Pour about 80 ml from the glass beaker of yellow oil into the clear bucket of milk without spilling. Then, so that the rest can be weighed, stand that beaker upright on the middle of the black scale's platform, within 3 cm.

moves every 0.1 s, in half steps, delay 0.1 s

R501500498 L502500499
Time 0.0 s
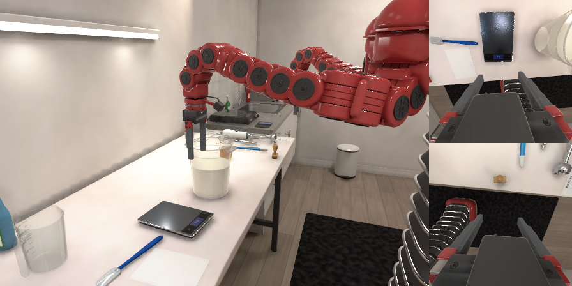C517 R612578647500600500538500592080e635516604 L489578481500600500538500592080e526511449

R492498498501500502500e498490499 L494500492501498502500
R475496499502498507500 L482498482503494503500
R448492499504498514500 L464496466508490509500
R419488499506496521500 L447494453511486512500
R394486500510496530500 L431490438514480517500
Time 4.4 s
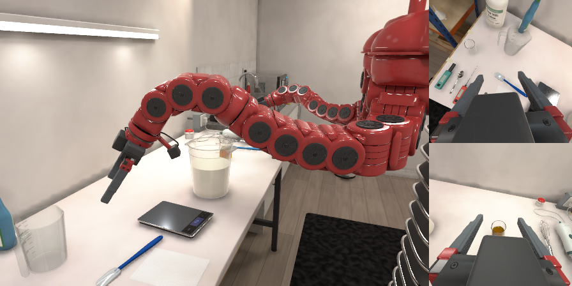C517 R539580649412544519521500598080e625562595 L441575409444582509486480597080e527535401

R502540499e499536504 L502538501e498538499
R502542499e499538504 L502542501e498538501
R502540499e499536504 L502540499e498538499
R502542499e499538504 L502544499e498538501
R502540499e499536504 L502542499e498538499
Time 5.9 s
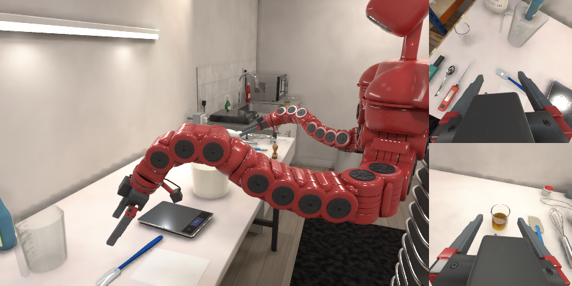C517 R539607649412544519521500598080e625589595 L441602409444582509486480597080e527562401

R502542499e499538504 L502542501e498538501
R502538499e499536504 L502538499e498536499
R502540501e499538504 L502540499e498536499
R501542498e499538504 L502542499e498538499
R501540498e499536504 L502540499e498538501
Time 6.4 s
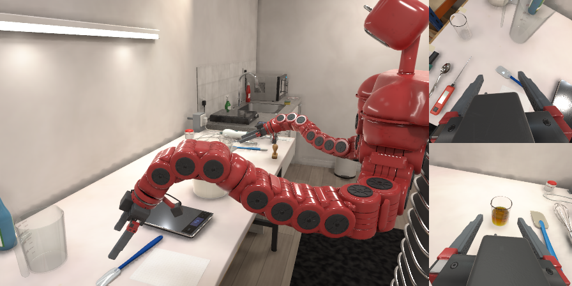C517 R539616649412544519521500598080e625598595 L442611409444582509486480597080e527572401

R502530499e501530504 L502530499e496530501
R502516499e501518504 L502518499e496518499
Re501508504
hold
hold
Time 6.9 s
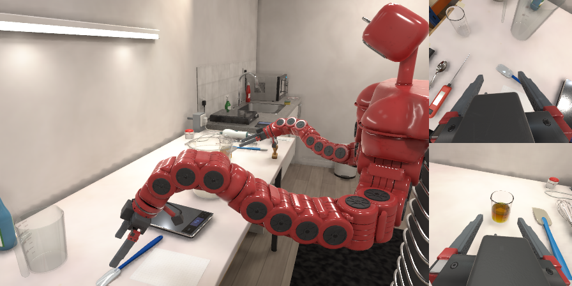C517 R539621649412544519521500598080e625604595 L442616409444582509486480597080e526578401

hold
R489508503
R474516505
R451524511
R435532516501500498500
R422538519
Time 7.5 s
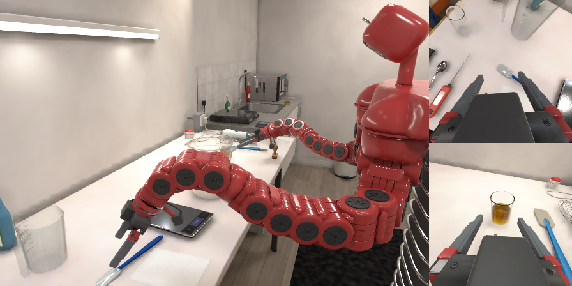C517 R535623650412543519521500598080e623603597 L442616409444582509486480597080e526578401

R417542519
R422538519
R433534516
R448524514
R462516510
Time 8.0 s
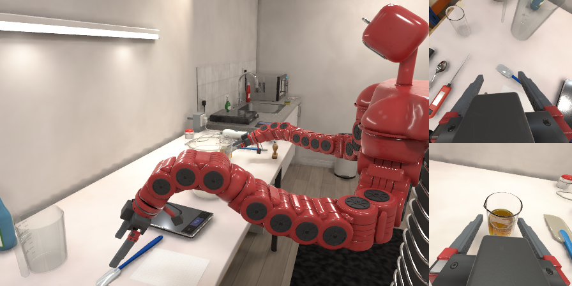C517 R520631653412544518520500598080e609600602 L442616409444582509486480597080e526578401

R477508506
R489502503500502500500
L502500501
L502500501
hold
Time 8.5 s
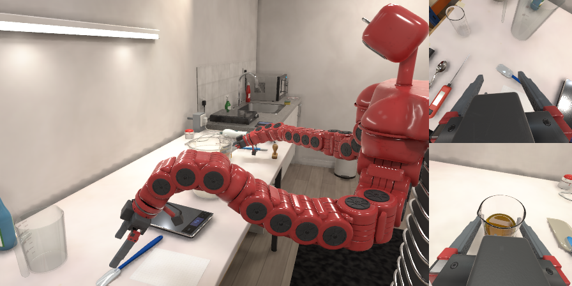C517 R513634656412544519521500598080e602596602 L442616409444582509486480597080e526578401

R503500497500500500460
R503502497500500500460
R505502497500500500460 L502502499
R503500497500500500460
R503500497500500500490
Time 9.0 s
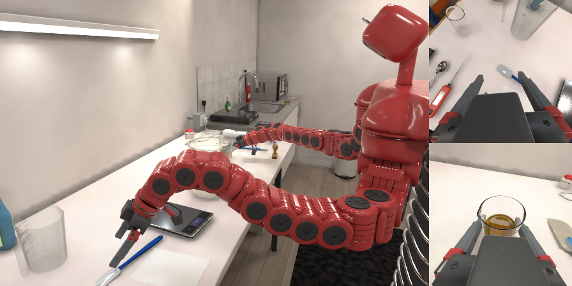C517 R513634656412544519521500598069e601596602 L442616409444582509486480597080e526578401

R502494499500500500490
R502484499500500500490
R502468499
R503452497e510462507
R505440497 L502500499
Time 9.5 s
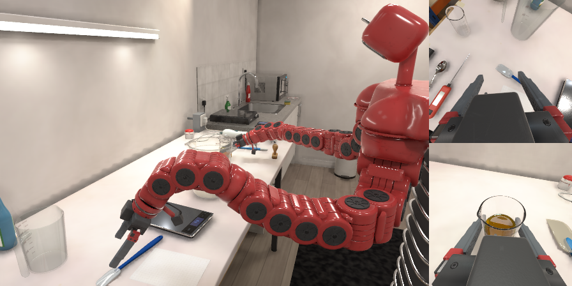C517 R513632656412544519521500598069e602595602 L441616409444582509486480597080e526578401

R505438497
R505446497
R502458499
R503476497
L502500499
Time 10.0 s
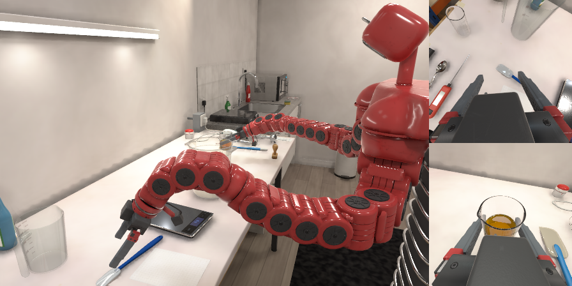C517 R513621656412544519521500598069e604585603 L441616409444582509486480597080e526578401

hold
hold
hold
hold
hold
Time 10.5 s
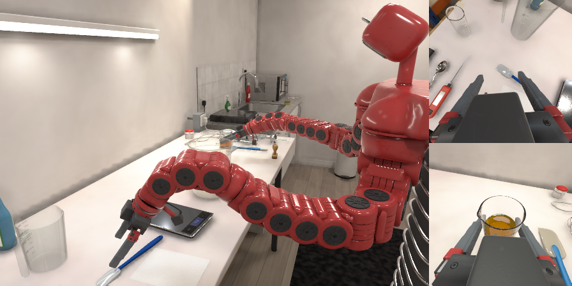C517 R513619656412544519521500598069e605585604 L441616409444582509486480597080e526578401

R501498496
hold
hold
hold
R499488489500498500500
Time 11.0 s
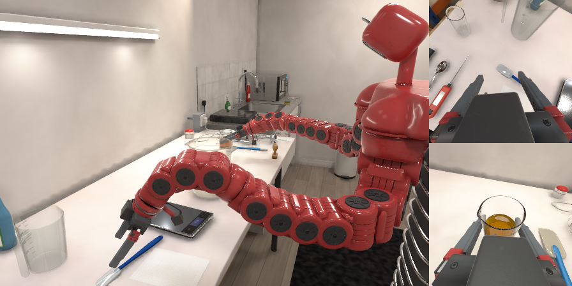C517 R513619655412544519521500598069e604584604 L441616409444582509486480597080e526578401

R497476476
R491458460500496500500
R489446447500494500500
R483432430500490500500e507468477 L502502499e498498501
R479424417500488500500e505474470 Le498498501
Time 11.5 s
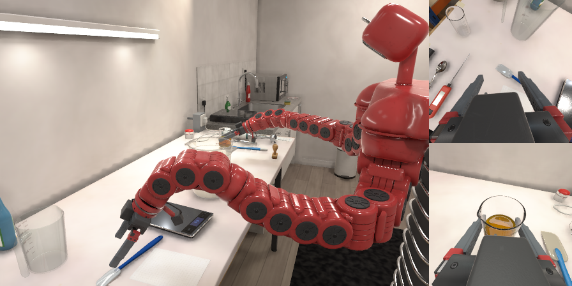C517 R511613650412544518520500598069e606579602 L442616409444582509486480597080e526578401

R474418405499488502500e503486468
R475418401499488502500 L502500499
R472414396501488502500e489492461 Le500492500
R473422394499488502500
R470424391499488502500
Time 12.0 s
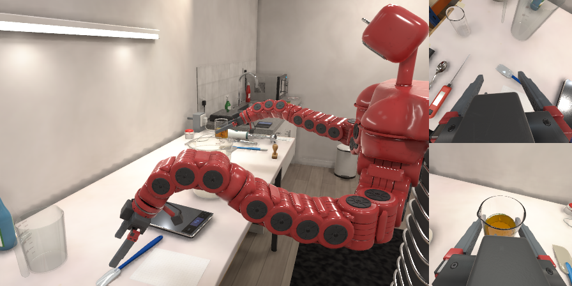C517 R505596631411545511512500599069e607573594 L441616409444582509486480597080e526577400

R467426392501488502500
R469432387505488504500
R469438385509488505500
R468442382517488507500
R466446383524488511500e355632384
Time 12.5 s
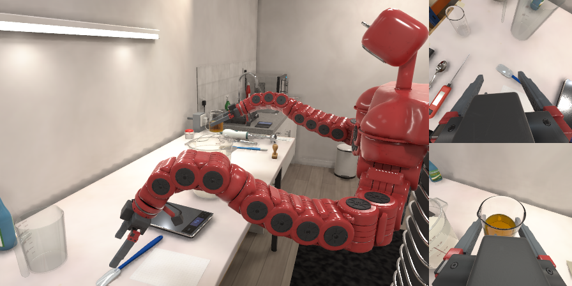C517 R499583610410543505505498600069e604568585 L441616409444582509486480597080e526578400

R466454383527490514500e331644358 Le497498510
R466482390527494514500e335630339
R465532379526498510500
R462542368527498508500 L502502501
R465526373525496507500
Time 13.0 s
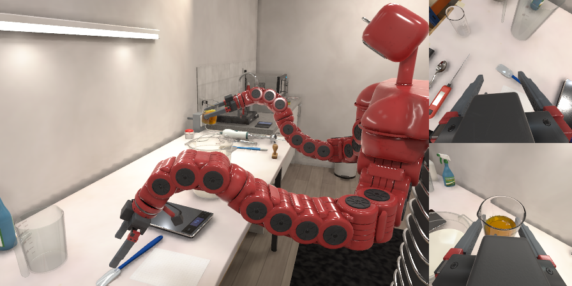C517 R492566587406533502495481598069e582584563 L441616409444582509486480597080e526578401

R471506402521494508500
R480502427517494507500 L504498501
R482508447513496506500
R491506468
R498502485
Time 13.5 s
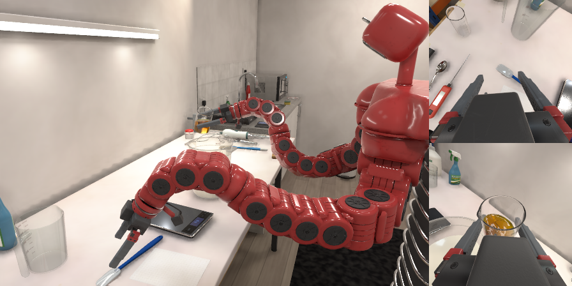C517 R484570563404526504494465593069e571592538 L441616409444582509486480597080e526578401

L504500499
hold
hold
hold
hold
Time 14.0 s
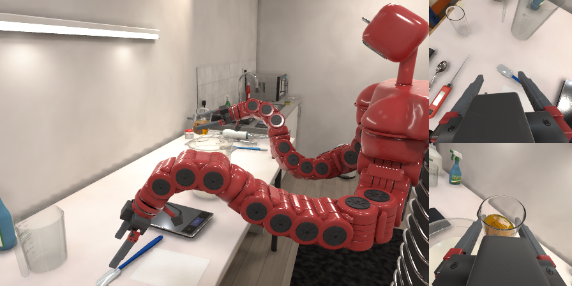C517 R484571561403525504494463593069e570593536 L441616409444582509486480597080e526578401

hold
R503500503
hold
hold
hold
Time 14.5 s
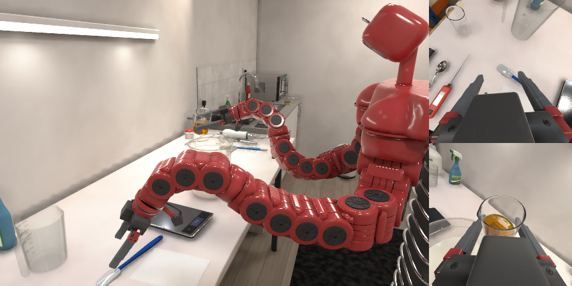C517 R484571561403525504494463593069e570593536 L441616409444582509486480597080e526578401

R504498499
hold
R504496501503500503500
R501492504510500507500
R500486506521500513500
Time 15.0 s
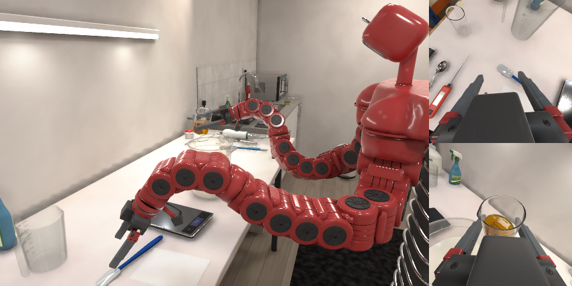C517 R484570561403525504494463593069e570593536 L441616409444582509486480597080e526578401

R500482506530500517500
R500480506534500518500
R498482506536500519500
R498482506537500521500
R501482504537500521500
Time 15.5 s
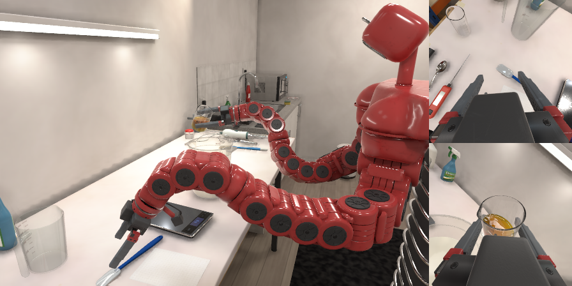C517 R483567562401515507498446584069e570597534 L441616409444582509486480597080e526578401

R502484501536500521500
R504482501532500520500e506526495
R502488499527500516500
R504492501521500514500
R504496499517500511500
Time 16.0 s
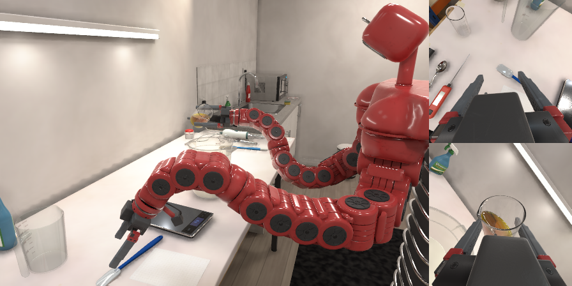C517 R483563563400496509509425566069e571604533 L441616409444582509486480597080e526578401

R504496499514500508500 L502500501
R504492499514500508500
R504494499514500508500
R503494497514500508500
R503496497512500508500
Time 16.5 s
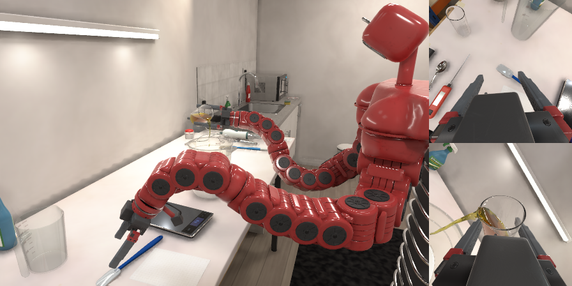C517 R483562563401488508514419557069e572608533 L441616409444582509486480597080e526578401

R503494497510500507500
R505492497510500507500
R504490499510500507500
R504490499510500507500
R504490499509500505500
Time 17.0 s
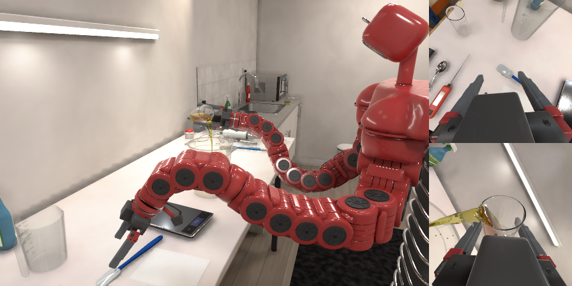C517 R483560562402483507518415550069e572611534 L441616409444582509486480597080e526578401

R502492499507500504500
R503492497507500504500
R503492497507500504500
hold
R504496501
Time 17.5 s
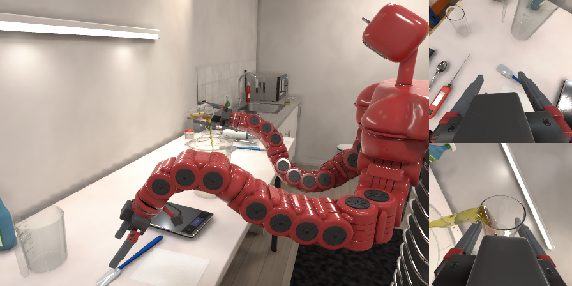C517 R483559562402479506521413544069e572612535 L441616409444582509486480597080e526578401

R504498501502500501500
hold
hold
hold
hold
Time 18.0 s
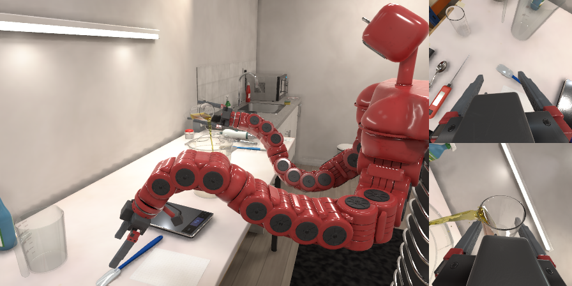C517 R484558562403478505522412543069e572612535 L441616409444582509486480597080e526578401

hold
hold
hold
R502506501494500498500
R501518502485500494500
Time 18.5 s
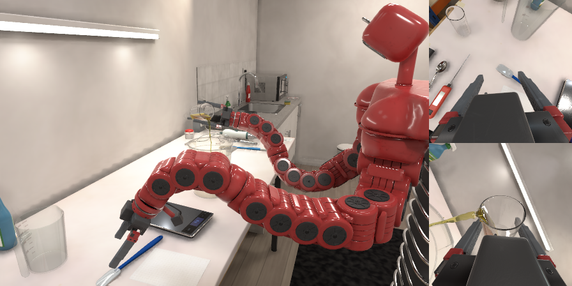C517 R484558562402478505522412543069e572612535 L441616409444582509486480597080e526578401

R501524504475500486500
R498524506468500482500
R500518506463500479500
R500516506461500478500
R503514503461500476500
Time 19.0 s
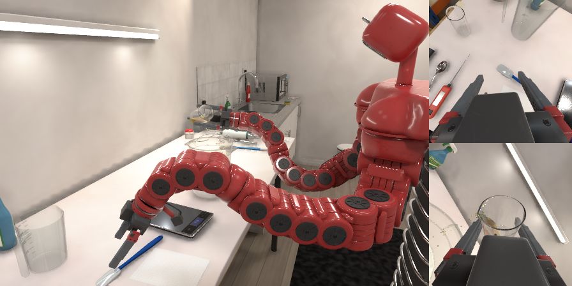C517 R483562563401489508514420558069e572608533 L441616409444582509486480597080e526578401

R504516501461500478500
R504520499461500476500
R505520497461500478500
R506522495461500476500
R508520494461500478500
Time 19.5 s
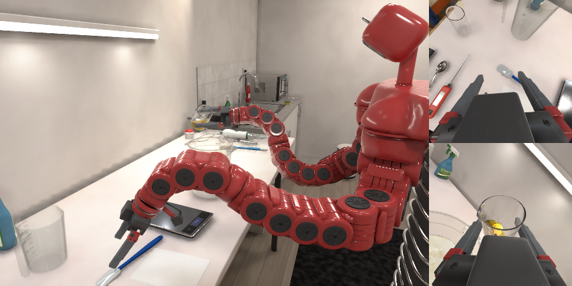C517 R483566563401507509503437578069e571600533 L441616409444582509486480597080e526578401

R507522490463500479500
R509518492470500483500
R506514493479500487500
hold
hold
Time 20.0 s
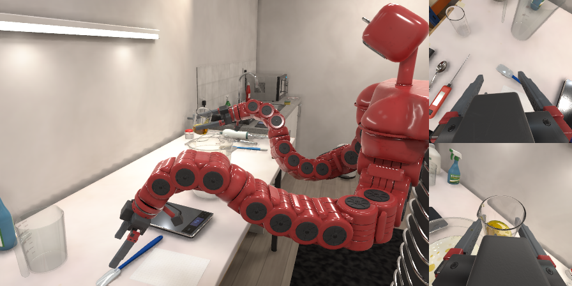C517 R484570561403524505495461592069e570593535 L441616409444582509486480597080e526578401

hold
hold
hold
hold
hold
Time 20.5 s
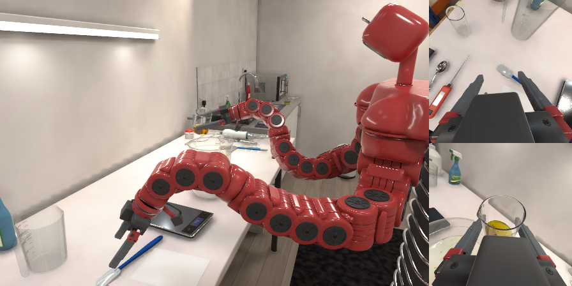C517 R484571561403525504494463593069e570593536 L441616409444582509486480597080e526578401

hold
hold
hold
hold
hold
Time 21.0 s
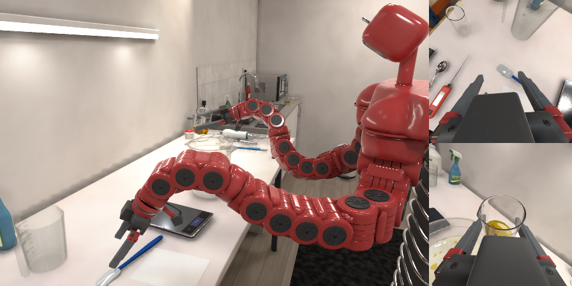C517 R484570561403525504494463593069e570593536 L441616409444582509486480597080e526578401

hold
hold
hold
hold
hold
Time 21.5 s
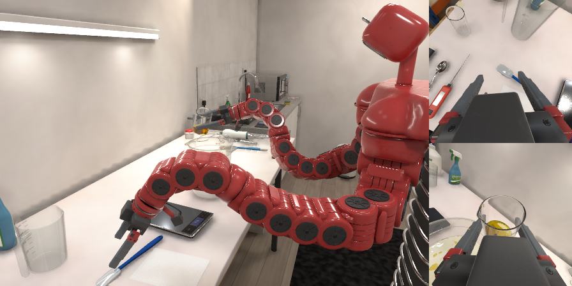C517 R484570561403525504494463593069e570593536 L441616409444582509486480597080e526578401

hold
R498500487496502499500
R493498469491504495500
R483498443486508492500
R476498424480512490500
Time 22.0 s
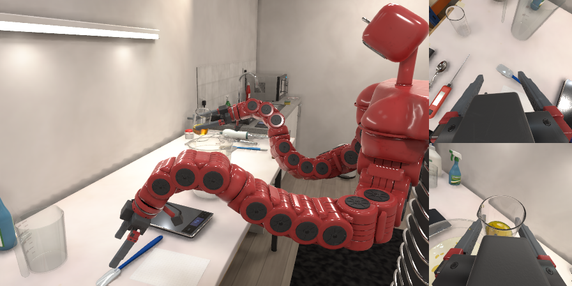C517 R483570559404526505495465594069e570592534 L441616409444582509486480597080e526578401

R469502401475514486500
R463506387469518485500
R461512376465518485500
R460518374464520487500
R460528374470520489500
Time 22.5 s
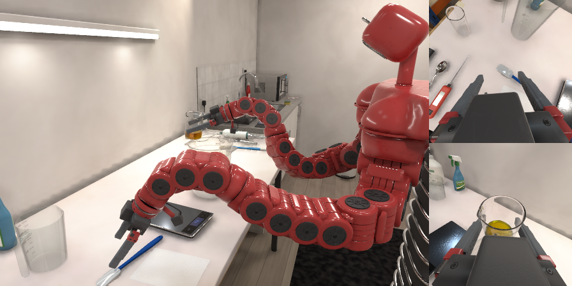C517 R477571542407536508502481598069e564586517 L441616409444582509486480597080e526578401

R461536376475520493500
R462550380485520495500
R464562389492520500500
R467580399498520499500
R471592408502518501500
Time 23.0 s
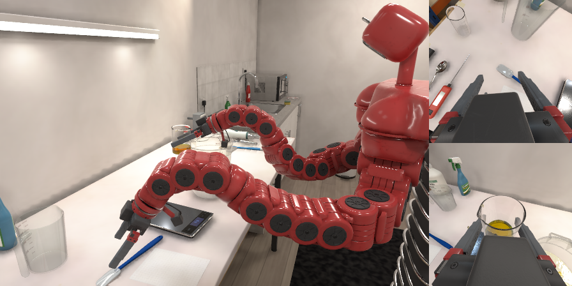C517 R466580513412544516518500598069e560586497 L441616409444582509486480597080e526578401

R476606424502518501500
R483618439501518502500
R488628457499520502500
R493636469500520500500
R497626482500518500500
